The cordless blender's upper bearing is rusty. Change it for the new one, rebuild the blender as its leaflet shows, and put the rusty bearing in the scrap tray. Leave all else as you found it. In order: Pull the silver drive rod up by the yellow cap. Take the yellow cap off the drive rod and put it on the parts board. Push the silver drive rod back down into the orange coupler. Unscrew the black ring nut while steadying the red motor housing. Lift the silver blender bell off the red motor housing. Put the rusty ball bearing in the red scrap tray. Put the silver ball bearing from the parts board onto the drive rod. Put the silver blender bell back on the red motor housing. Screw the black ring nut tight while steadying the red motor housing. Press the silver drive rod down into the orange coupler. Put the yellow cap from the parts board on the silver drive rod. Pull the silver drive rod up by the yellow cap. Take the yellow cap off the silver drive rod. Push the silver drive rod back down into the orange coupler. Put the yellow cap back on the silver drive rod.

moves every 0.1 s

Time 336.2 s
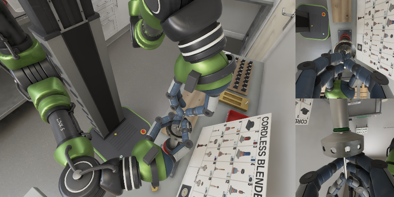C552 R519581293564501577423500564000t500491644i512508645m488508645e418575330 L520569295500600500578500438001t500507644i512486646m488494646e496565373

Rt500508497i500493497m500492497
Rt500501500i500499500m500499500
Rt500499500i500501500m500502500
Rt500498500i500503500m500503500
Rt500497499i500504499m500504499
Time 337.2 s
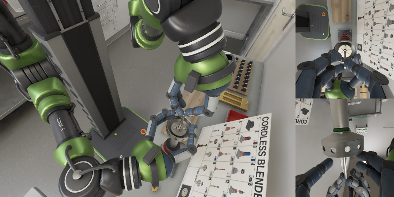C552 R519581293564501577423500564050t500465646i512533647m488533647e418575330 L520569295500600500578500438000t500507644i512486646m488494646e496565373

hold
Ri500505500m500505500
hold
hold
hold
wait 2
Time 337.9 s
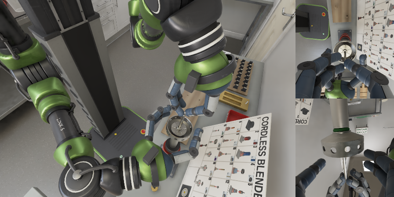C552 R519581293564501577423500564072t500455646i512544647m488544647e418575330 L520569295500600500578500438000t500507644i512486646m488494646e496565373

hold
R496499497
R490498490
R481498480
R474497471
R469497465
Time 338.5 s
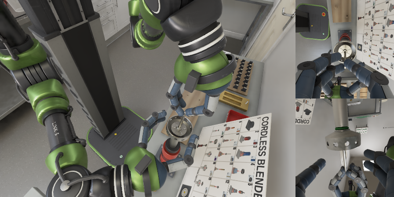C552 R515580287564501577423500564072t500455646i512544647m488544647e419575329 L520569295500600500578500438000t500507644i512486646m488494646e496565373

R466496463
R468496466
R474497472
R482498481
R490498490
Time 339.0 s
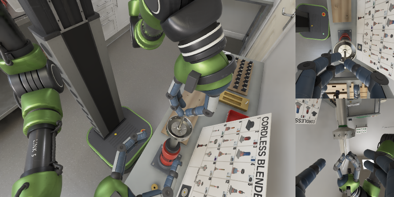C552 R504579274564501577423500564072t500455646i512544647m488544647e422575323 L520569294500600500578500438000t500507644i512486646m488494646e496565373

R495499497
hold
hold
hold
hold
L500502502
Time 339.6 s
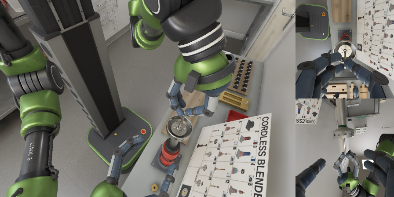C552 R502579272564501577423500564072t500455646i512544647m488544647e422574322 L520569295500600500578500438000t500507644i512486646m488494646e496565373

L500504502
L500506503
L501506503
L501506503
L501507502
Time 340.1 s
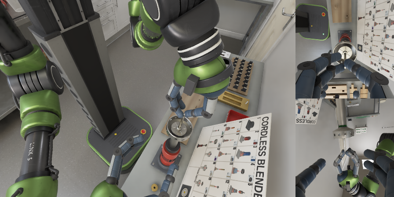C552 R502579272564501577423500564072t500455646i512544647m488544647e422574322 L520572295500600500578500438000t500507644i512486646m488494646e496566374

L500507502
L500507502
L500507502
L500507502
L499507502
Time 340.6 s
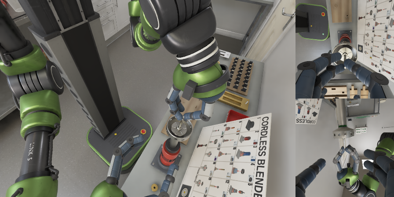C552 R502579272564501577423500564072t500455646i512544647m488544647e422574322 L520575295500600500578500438000t500507644i512486646m488494646e495567376

L499507502
L499507501
L500507501
L500507501
L500507502
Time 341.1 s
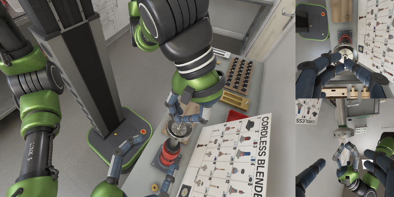C552 R502579272564501577423500564072t500455646i512544647m488544647e422574322 L520578295500600500578500438000t500507644i512486646m488494646e495567378

L500507502
L500507502
L500507502
L500507502
L500507501
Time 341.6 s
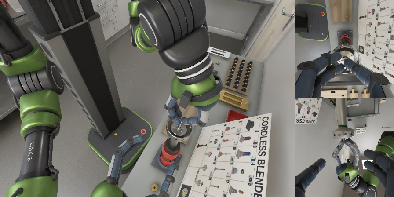C552 R502579272564501577423500564072t500455646i512544647m488544647e422574322 L520581295500600500578500438000t500507644i512486646m488494646e495568379

L500507501
L500507501
L500507502
L500507502
L499507502
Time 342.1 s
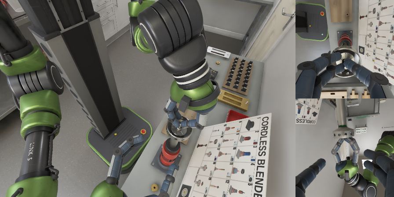C552 R502579272564501577423500564072t500455646i512544647m488544647e422574322 L520584295500600500578500438000t500507644i512486646m488494646e495569381

hold
L500499502
hold
hold
hold
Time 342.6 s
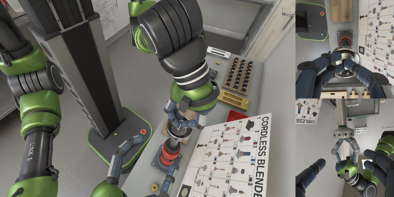C552 R502580272564501577423500564072t500455646i512544647m488544647e422574322 L520584295500600500578500438000t500507644i512486646m488494646e495569381

hold
hold
Lt500500501m500499500
Lt500500501m500499500
Lt500500499m500501500
Lt500501499i500498500m500499500
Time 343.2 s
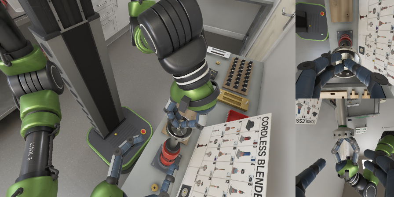C552 R502579272564501577423500564072t500455646i512544647m488544647e422574322 L520584295500600500578500438002t500508645i512486646m488493646e494569381

L499499501t500503499i500496500m500498500
Lt500504500i500495500m500496500
Lt500508500i500493500m500492500
Lt500507501i500493501
Li500493501m500494501
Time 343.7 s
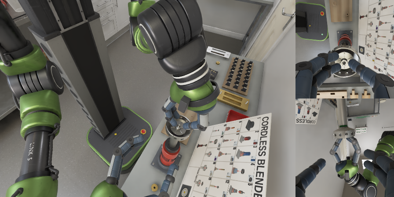C552 R502579272564501577423500564072t500455646i512544647m488544647e422574322 L520584295500600500578500438016t500516645i512480646m488486646e494569381

L500500502t500503501i500494501
Li500495501
Li500496501m500499500
hold
L500497502
L500493502i500501501
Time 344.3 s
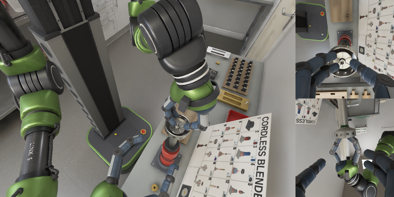C552 R502579272564501577423500564072t500455646i512544647m488544647e422574322 L520584295500600500578500438021t500518646i512477646m488483647e494569381

L500489501i500504500
L499487501i500505500
L499489501t500499500i500501500m500501500
Lt500501500i500503500m500499500
L500497502
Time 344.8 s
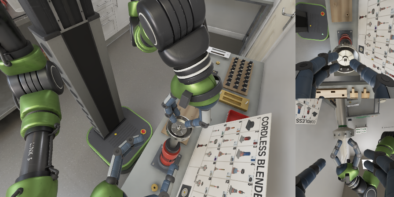C552 R502579272564501577423500564072t500455646i512544647m488544647e422574322 L520580295500600500578500438019t500518646i512480647m488483647e495568379

Lt500501500m500499500
hold
hold
hold
L494499504t500503500i500496500m500496500
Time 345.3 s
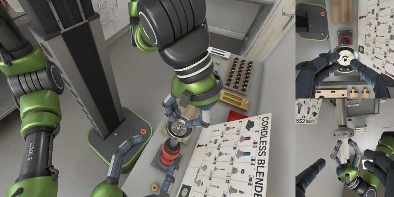C552 R502579272564501577423500564072t500455646i512544647m488544647e422574322 L520580295500600500578500438019t500519646i512482647m488482647e495568379

L488499506
L485500507t500503500i500497500m500497500
L485501507
L489501506
L494501504
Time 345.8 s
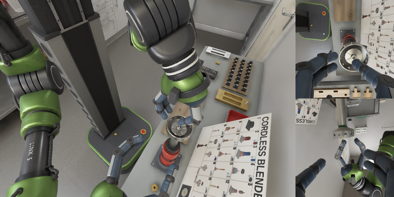C552 R502579272564501577423500564072t500455646i512544647m488544647e422574322 L515580297500600500578500438026t500522646i512479647m488479647e493569381

hold
hold
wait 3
L500500502
L500501502
L500502501
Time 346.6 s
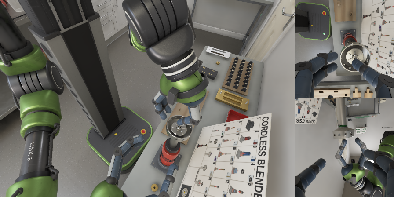C552 R502579272564501577423500564072t500455646i512544647m488544647e422574322 L515581297500600500578500438026t500522646i512479647m488479647e493569381

L500502501
L500502501
L500502502
L500502502
L500503502
L500504502
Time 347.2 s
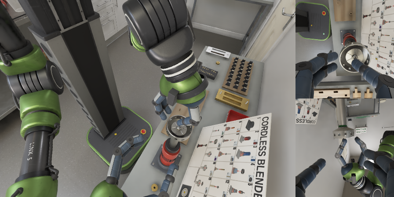C552 R502579273564501577423500564072t500455646i512544647m488544647e422574322 L515581297500600500578500438025t500522645i512479647m488479647e493569382

Lt500501500
L500504502500500500500
L499505502
L500499501t500502501
hold
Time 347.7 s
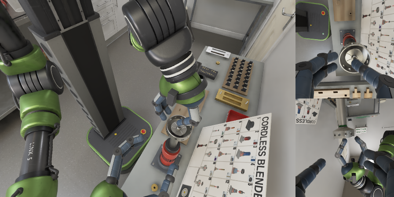C552 R502579273564501577423500564072t500455646i512544647m488544647e422574322 L515582297501600499578499438025t500521645i512479647m488479647e493569382

L500499501
Lt500502501
hold
hold
hold
R497488498 L500497502
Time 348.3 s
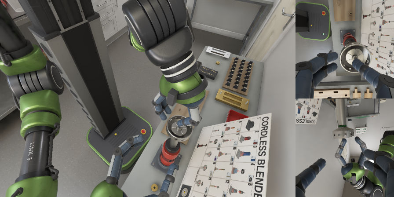C552 R502579273564501577423500564072t500455646i512544647m488544647e422574322 L515582297501600500578499438027t500523646i512479647m488479647e493569382

R494476494 L500494502
R491461491 L500487501
R490451490 L500482503t500499500
R491445492 L504485515
R493443494 L508493530
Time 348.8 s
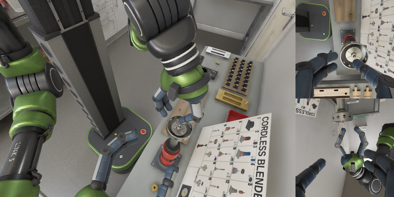C552 R499565269564501577423500564072t500455646i512544647m488544647e423574319 L515577298501600500578499438027t500523646i512479647m488479647e493569380

R496442498 L512500549
R498442501 L511505562500499501500
R499442502 L499514562499498506500
R499443502 L482525553499496511500
R499443501 L466535537499493517500
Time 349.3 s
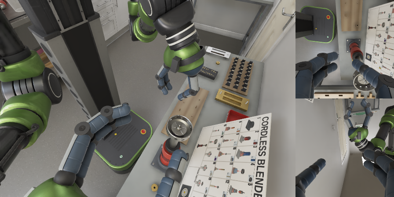C552 R499542268564501577423500564072t500455646i512544647m488544647e425573313 L516581318496600499579503439027t500523646i512479647m488479647e492574399

R499444500 L455540523499491520500
R500444499 L449542513500490522500
R500444500 L447542508501489523500
R500444501 L448541507503487523500
R499443502 L450539508504486522500
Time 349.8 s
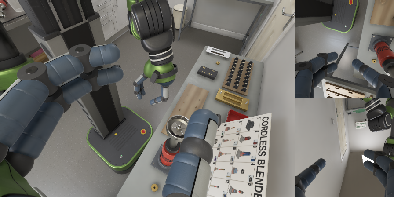C552 R499520267564501577423500564072t500455646i512544647m488544647e428571302 L496597324468595496583526451027t500523646i512479647m488479647e489575413

R499444502 L451536510505485521500
R499444502 L453534512505485520500
R499444502 L454533514507484520500
R499444503 L456532515508484519500
R500443502 L459532515509483518500
